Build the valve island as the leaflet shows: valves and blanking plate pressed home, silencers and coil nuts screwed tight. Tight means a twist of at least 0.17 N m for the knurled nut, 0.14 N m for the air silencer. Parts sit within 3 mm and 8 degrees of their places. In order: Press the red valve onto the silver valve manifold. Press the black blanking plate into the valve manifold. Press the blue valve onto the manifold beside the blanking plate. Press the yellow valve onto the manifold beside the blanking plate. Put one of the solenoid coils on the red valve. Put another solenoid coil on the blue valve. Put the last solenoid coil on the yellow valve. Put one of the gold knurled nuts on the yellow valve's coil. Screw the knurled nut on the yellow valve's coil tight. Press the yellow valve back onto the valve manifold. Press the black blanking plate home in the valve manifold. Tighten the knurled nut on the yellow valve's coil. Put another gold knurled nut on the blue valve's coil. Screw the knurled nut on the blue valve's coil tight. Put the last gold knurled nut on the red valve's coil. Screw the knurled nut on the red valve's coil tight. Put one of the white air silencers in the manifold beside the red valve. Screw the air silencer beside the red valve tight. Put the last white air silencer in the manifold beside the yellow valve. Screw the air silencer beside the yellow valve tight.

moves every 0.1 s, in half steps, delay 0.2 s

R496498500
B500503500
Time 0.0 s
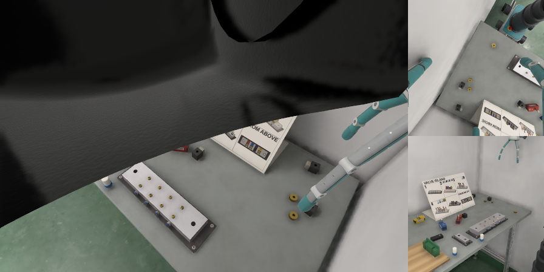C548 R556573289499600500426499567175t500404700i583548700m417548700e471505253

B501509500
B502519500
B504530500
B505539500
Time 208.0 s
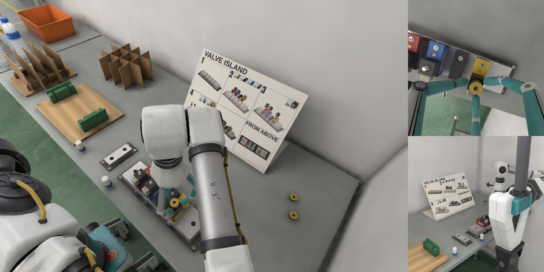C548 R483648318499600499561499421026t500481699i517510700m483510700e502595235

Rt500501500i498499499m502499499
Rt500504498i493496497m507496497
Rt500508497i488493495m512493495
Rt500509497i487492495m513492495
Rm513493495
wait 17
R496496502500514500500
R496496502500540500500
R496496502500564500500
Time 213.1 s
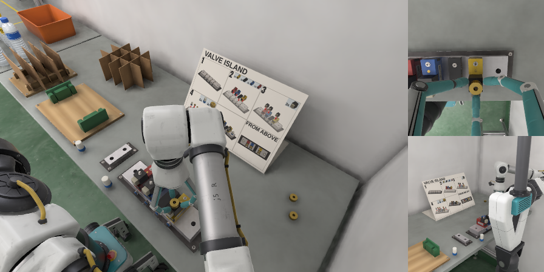C548 R483648318499600499529500404029t500479699i518510700m482510700e501595235

Rt500505500i495497500m501499499
Rt500502500i497498499m504498499
Rt500505498i492495497m509495497
Rt500506497i491495496m511494496
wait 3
Ri491495497
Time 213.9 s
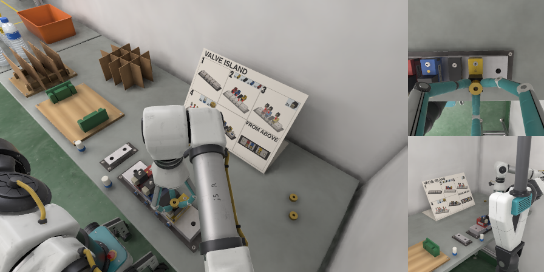C548 R483648318499600499529500404019t500484699i514508699m486508700e501595235

hold
hold
Rt500507498m510494496
Ri490494496m511494496
hold
Rm511493496
Rt500508498
Ri489494496m512493496
hold
hold
hold
Rt500509497m513493495
Ri488493495
Rm513492495
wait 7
R496496502500508498500
R496496502500520498500
R496496502500532500500
R496496500500536500500
R496496500500538500500
R496496500500538500500
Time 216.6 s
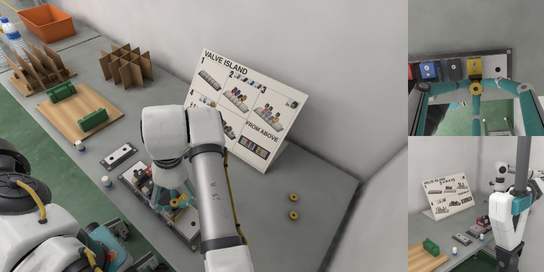C548 R483648318499600499517499401019t500484699i514508699m486509700e501595235

R496496502500538500500
R496496502500538500500
R496496502500538500500
R496496502500538498500t500507498i488495496m510492496
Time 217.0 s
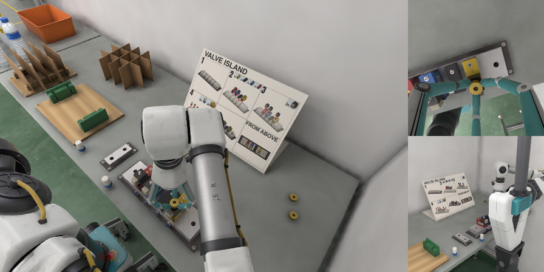C548 R483648318499600499494499400019t500484699i514508699m487509699e501595234

R496496500500536498500
R496496502500536500500
R496496500500538500500
R496496502498538500500
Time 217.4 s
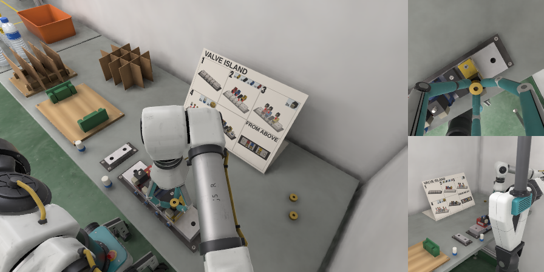C548 R483648318499600500471499404020t500484699i514508699m486509700e501595234

R496496500498538500500
R496496502500536500500
R496496500500538500500
R496496500500538498500
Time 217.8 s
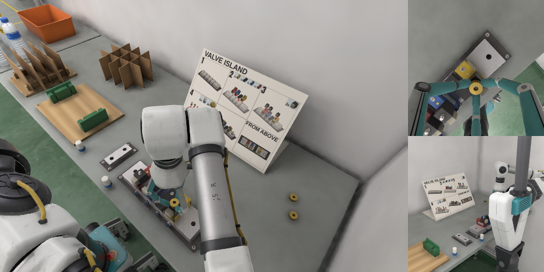C548 R483648318499600499449498414020t500484699i514508699m486508700e501595235

R496496502500530500500
R496496502500518500500
hold
hold
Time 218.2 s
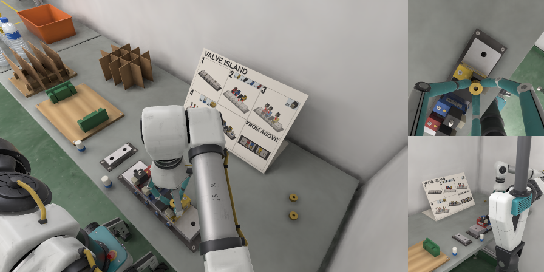C548 R482648318499600500433499426020t500484699i514508699m486508700e501595234

hold
R496496500500504500500
R496496502500532500500
R496496502498562500500
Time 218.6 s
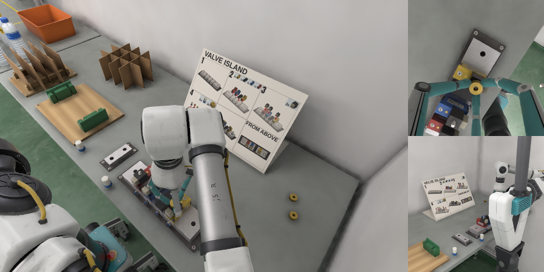C548 R482648318498600500431499428020t500484699i514508699m486508700e501595234

R496496502498586498500
R496496502498592498500t500506499i490496497m508493497
R496496502500594498500
R496498502500594500500
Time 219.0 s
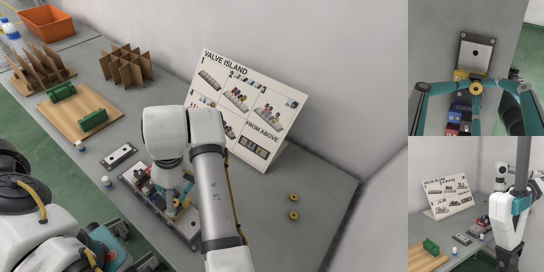C548 R482648318499600499407499464020t500483699i514508699m486508700e502595235

R496498500500594500500t500506498
R496498500498594500500
R496496502498594500500
R496496502498596500500
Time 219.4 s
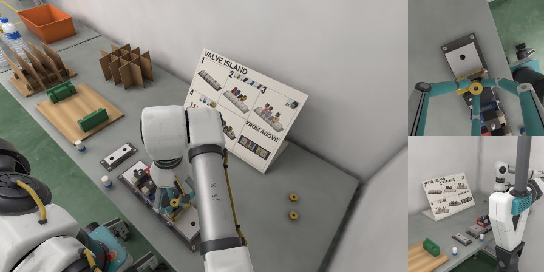C548 R482648318499600500402499521020t500483699i514508699m486508700e501595235

R498496502500596500500
R498498500500590500500
R496498500500562500500
hold
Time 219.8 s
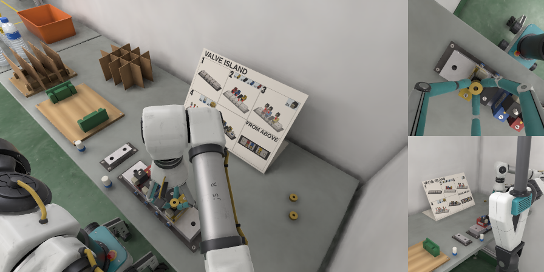C548 R482648318499600500430499571020t500483699i514508700m486508700e501595235

hold
hold
hold
Rt500503499i495498498m505497498
Rt500501500i500500501m501500500
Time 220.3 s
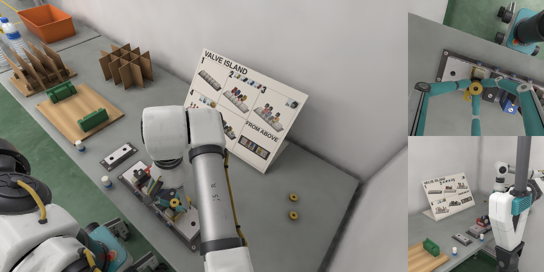C548 R482648318498600500440499580023t500482699i515509700m485509700e501595234

Rt500499500i501501500m499500500
Rt500498500i501501500m499501500
Rt500498500i502501500m498501500
Rt500497500i502501500m498501500
Rt500498500i503502500m497502500
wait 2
Rt500499500
hold
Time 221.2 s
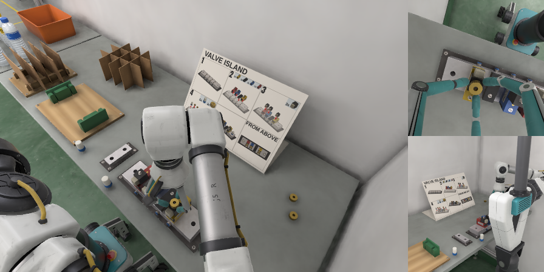C548 R482648318498600500440499580031t500478699i519511700m481511700e501595234

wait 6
R496496502500486500500
R498496502500462500500
R498498502500440500500
R498498500500428500500
R496498500502426500500
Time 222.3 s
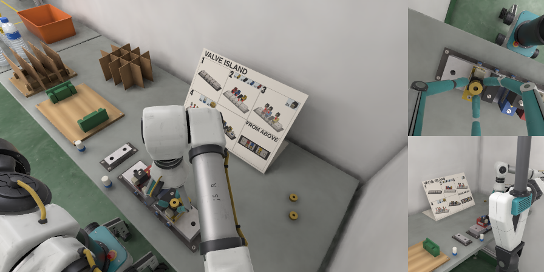C548 R482648318498600500430499571031t500478699i519511700m481511700e501595235

R496496500502424500500
R496496500502424500500
R496498502500424500500
R496498502500426500500
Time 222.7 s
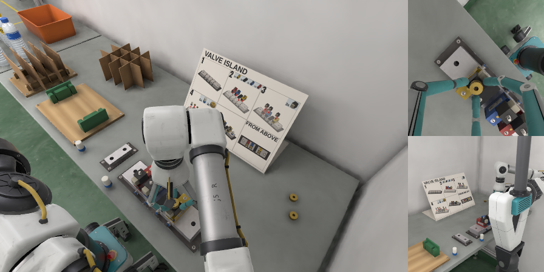C548 R482648318498600500405498533031t500478699i519511700m481511700e501595234

R496498502500426500500
R496496500502426500500
R496496500502424500500
R496498500502424500500
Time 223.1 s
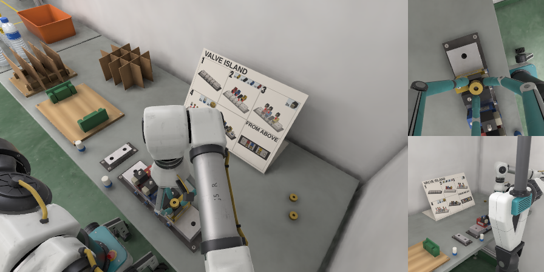C548 R482648318498600499401498487031t500478699i519511700m481511700e502595235

R496498502500424500500
R496498502500426500500
R496498502500426500500
R496498502502426500500
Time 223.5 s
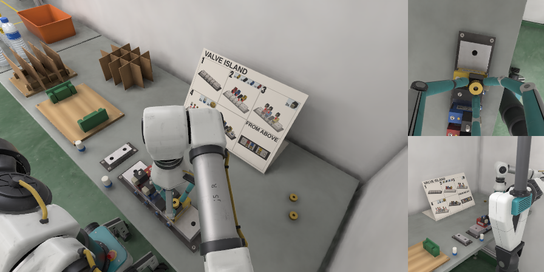C548 R482648318498600499418498443031t500478699i519511700m481511700e502596235

R496498500502424500500
R496496500502424500500
R496496500500424500500
R496496502500426500500
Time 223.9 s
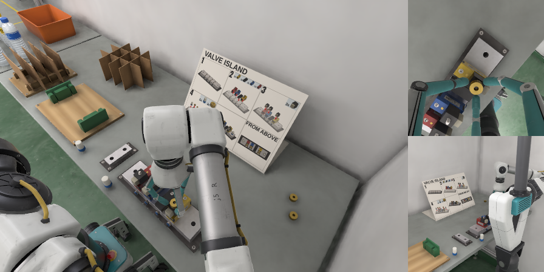C548 R482649318498600499452498413031t500478699i519511700m481511700e501596235

R498498502500426500500
R498498502502426500500
R496498500502424500500
R496496500502424500500
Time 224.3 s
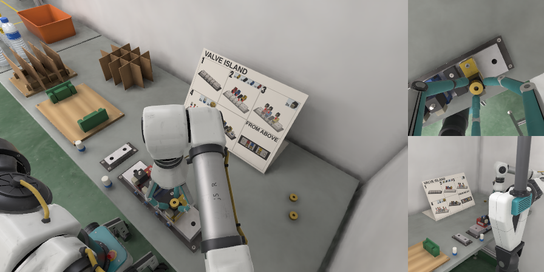C548 R483648318499600499496499400031t500478699i519511700m481511700e502597235

R496496502500424500500
R496498502500426500500
R496498502500440500500
R496498500500464500500
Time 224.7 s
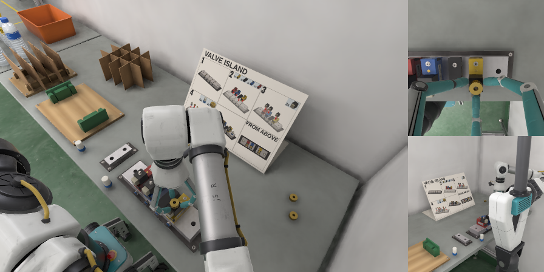C548 R483648319499600499541499409031t500478699i519511700m481511700e502597236

hold
hold
hold
hold
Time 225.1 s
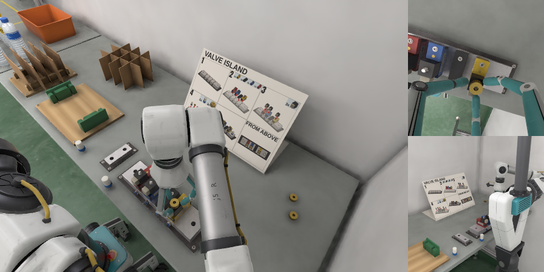C548 R483648319499600499560500420031t500478699i519511700m481511700e502597236

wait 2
Rt500505500i495497499m505497499
hold
Rt500505500i495497500m505497500
Rt500505500i501500500m504498500
Rt500502499i497498499m502498499
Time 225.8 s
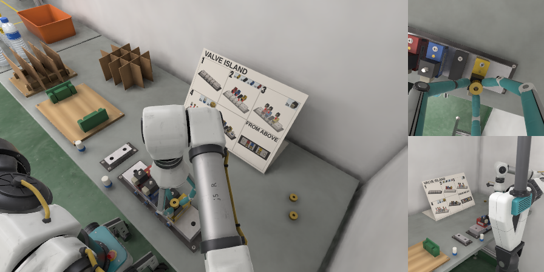C548 R483648319499600499560500420022t500483700i515509700m485509700e502597236

Rt500506498i492495497m507496497
Ri491494497m508495497
Rt500506498i492495497
hold
hold
Ri492495497
hold
Rt500506498m508495497
Ri491495497
Rt500507498m509495497
hold
Ri491494497
hold
Ri490494496m510494496
hold
hold
Rt500508497i489494496
hold
Rm511494496
Ri489493496
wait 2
R496496502500518498500
R496496502500548498500
R496496502500578500500
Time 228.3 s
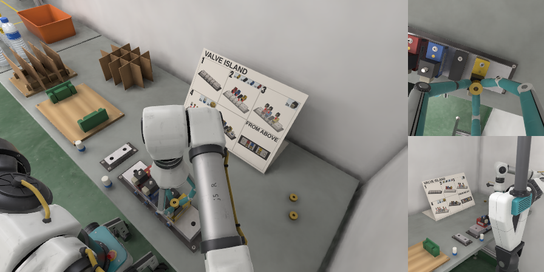C548 R483649319499600499559500420020t500484698i514508699m486508699e502597236

R496496502500592500500
R498496500500596500500
R496496502498596500500
R496496502498598500500
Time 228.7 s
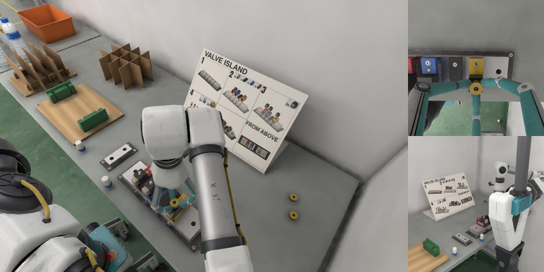C548 R483649318499600499518499402020t500484698i514508699m486509699e502597235

R496496502498598498500i488495496m510492496
R496496500500598498500
R496496500500596498500
R496496500500596500500
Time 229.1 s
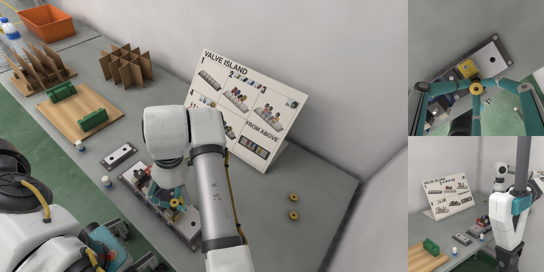C548 R483649318499600499459498409020t500484698i514508699m486508699e502597236

R496496502498596500500
R496496502498598500500
R496496502498598500500
R496496502500598500500
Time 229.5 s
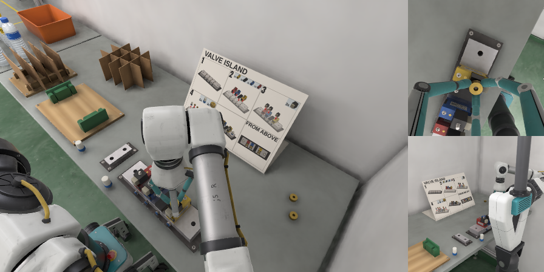C548 R482649318498600499415498447020t500484698i514508699m486508699e502597235

R496496502500598498500
R496496502500596498500
R496496502498596500500
R498496502498596500500
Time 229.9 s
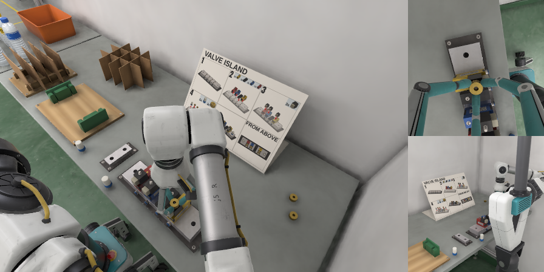C548 R482649318498600500400498505020t500484698i514508699m486508699e502596235

R498496502500598500500
R496496502500598498500
R496496500500580500500
R496498502500548500500
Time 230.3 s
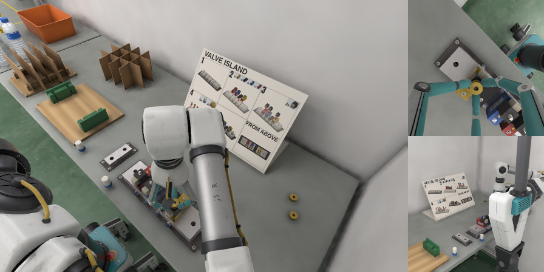C548 R482649318498600500420499560020t500484698i515508699m487508699e501596235

hold
hold
hold
Rt500506498i490496497m507495497
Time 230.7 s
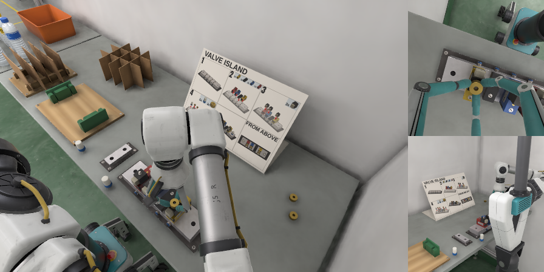C548 R482649318499600501440499580020t500484698i514508699m486508699e501595234

Rt500502499i497499499m502498499
Rt500499500i501500500m499500500
Rt500499500i501501500m499501500
Rt500498500i501501500m498501500
Rt500498500i502501500m498501500
hold
Ri502501500m498501500
Ri501501500m498501500
Rt500499501i501501500
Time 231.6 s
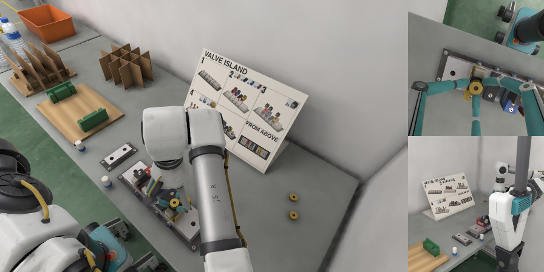C548 R482649318499600501440499580029t500480699i518510699m482510699e501596234

hold
hold
Rt500499500
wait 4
R496498500500486500500
R496498500500462500500
R496496500500440500500
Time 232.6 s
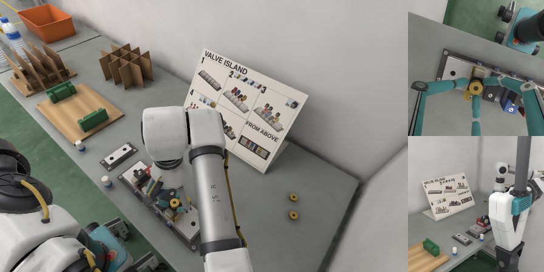C548 R482649318499600501439499579030t500478699i519511699m482511699e501595234

R496496502500428500500
R498496502502424500500
R498498502502424500500
R496498500502426500500
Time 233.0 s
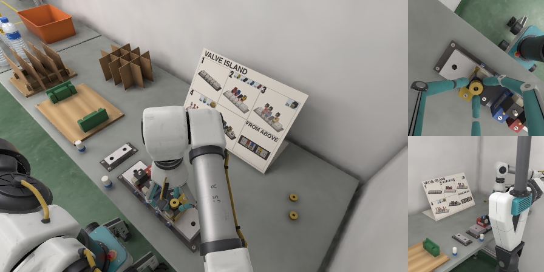C548 R482649318498600500413498549030t500478699i519511699m482511699e501596234

R494498501500426500500
R496496502500426500500
R496496502500424500500
R496496502502424500500
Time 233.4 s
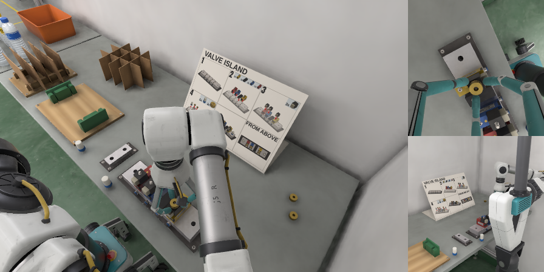C548 R482649318498600500400498505030t500478699i519511699m482511699e501596234

R496498500502424500500
R496498500500426500500
R496498500500426500500
R496498502500426500500
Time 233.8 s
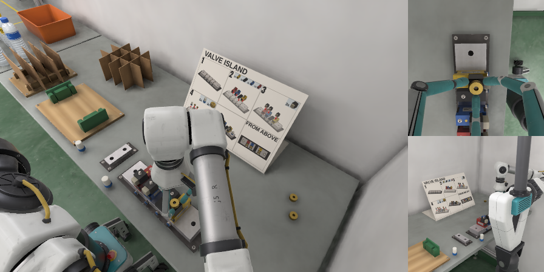C548 R482649318498600500409498459030t500478699i519511699m482511699e501596234

R496498502502424500500
R496496502502424500500
R496496502502424500500
R498496502500426500500
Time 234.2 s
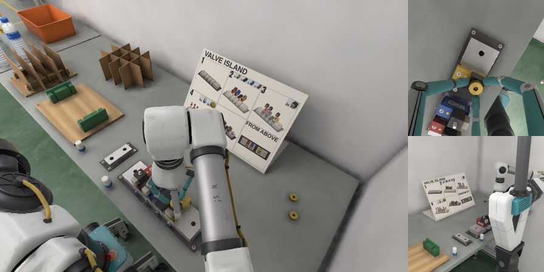C548 R482649318498600499437498422030t500478699i519511699m482511699e501597235

R498498502500426500500
R498498502500426500500
R496498502502424500500
R496496502502424500500
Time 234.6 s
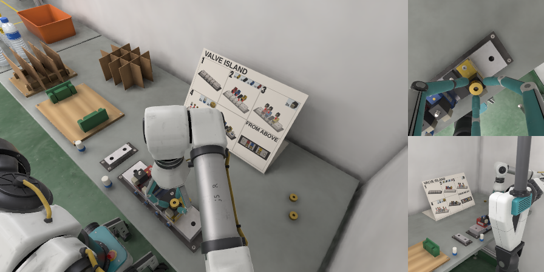C548 R483649318498600499478498402030t500478699i519511699m482511699e502598236

R494496503502424500500
R496498502500426500500
R496498500500426500500
R496498500500426500500
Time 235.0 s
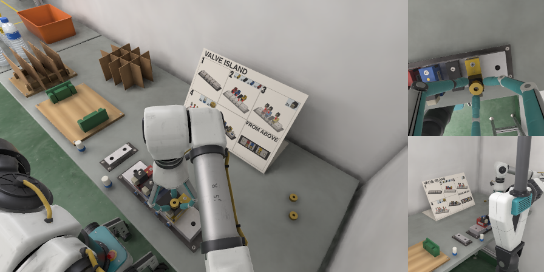C548 R483649319499600499525499403030t500478699i519511699m482511699e502598236

R496496500500438500500
R496498502500462500500
hold
hold
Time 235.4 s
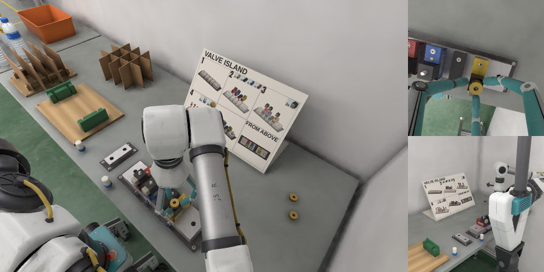C548 R483649319499600498559499419030t500478699i519511699m482511699e502599236

hold
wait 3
Rt500505500i496498500m503498500
hold
Rt500505500i496498500m503498500
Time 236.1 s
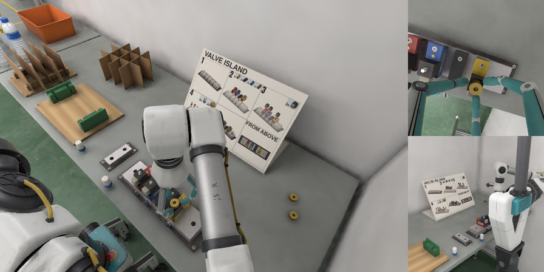C548 R483649319499600498560499420029t500479699i518510699m482510699e502599236

Rt500505500i500501500m503498501
Rt500500499m504498501
Rt500504498i494497498m504498498
Rt500507497i490494496m508495496
Rt500506499i492495498m506496497
Rt500506499i493495498m507496498
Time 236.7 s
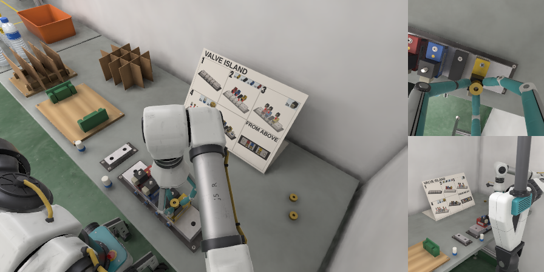C548 R483649319499600498560499420021t500483699i515509699m485509700e502599236

Rm507496497
Rt500506498
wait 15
R496496500500518500500
R496496500500550498500
R498496500500578498500
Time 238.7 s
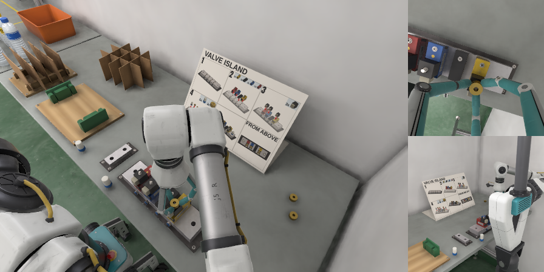C548 R483649319499600498558499419020t500484699i514508699m486509699e502599236

R498496502500592498500
R498496502500596500500i492497497m506495498
R496496502500598500500t500508498i491497497m508494497
R496496502498598500500t500506499i493497498m507495498
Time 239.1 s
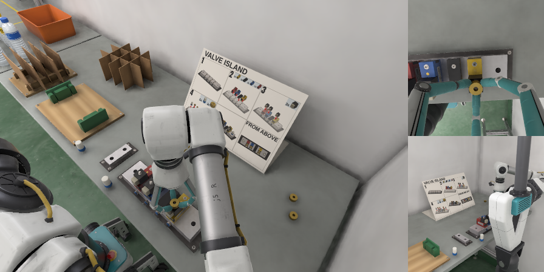C548 R483649318499600499511499401020t500484699i514508699m486509699e502598236

R496496502498598500500
R496498502498596500500t500506498
R496498500500596500500
R494498501500596500500
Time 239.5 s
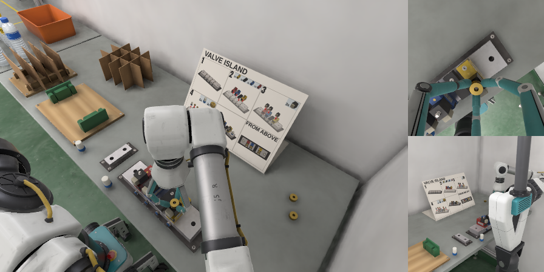C548 R483649318498600499452498412020t500484699i514509699m485509699e502598235

R496496500498598500500
R496496500498598500500
R496496500498598500500
R496496500498598498500
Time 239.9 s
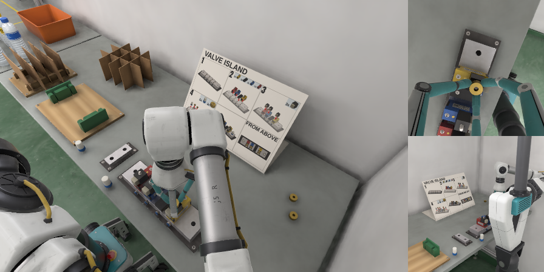C548 R483649318498600500411498454020t500484699i515508699m486509699e501597235

R496498500498596498500
R496498502500596500500
R496496502500596500500
R496496500500598500500
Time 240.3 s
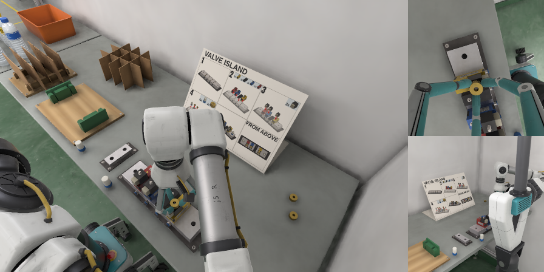C548 R482649318498600500401498512020t500484699i514508699m486509699e501596234

R496498502498598500500
R494498503498598500500i492496497m506494497
R494496503498578500500
R496496502500546500500
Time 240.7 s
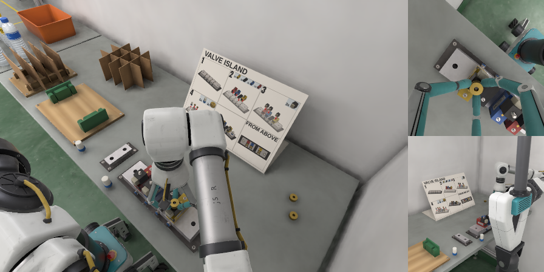C548 R482649318498600501425498566020t500484699i514508699m486509699e501596234

hold
hold
hold
Rt500504499i494498498m505496498
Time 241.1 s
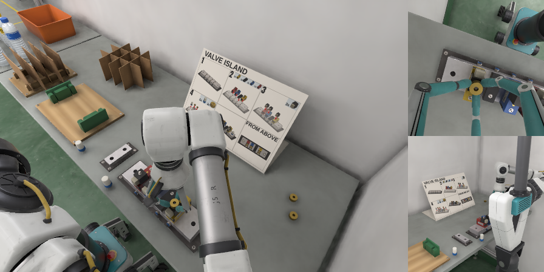C548 R482649318498600501440498580020t500484699i514508699m486508699e501596234

Rt500501500i498499500m502499500
Rt500499500i501500500m499500500
Rt500499500i501501500m499501500
Rt500498500i501501500m498501500
Rt500498500i502501500m498501500
hold
Rt500498500i502501500
Rm499501500
Rm499501500
Rt500499500
Rm499500500
